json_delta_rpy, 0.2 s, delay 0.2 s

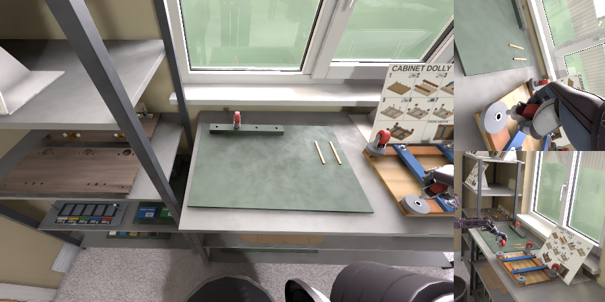R 214 -623 121, 1 -42 -91, 100 1 0, 23, tips 13 21 104, 17 56 106, 3 57 104, -10 53 102, -22 53 91. Base. Head -15 49. Camera 124 -24 556, 64 -17 -75, -26 -97 0

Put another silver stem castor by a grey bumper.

{"arm": {"position": {"x": 0.0, "y": 0.3, "z": -4.0}, "rotation": {"roll": 0.5, "pitch": -0.1, "yaw": 0.0}, "grip": 0.10}}
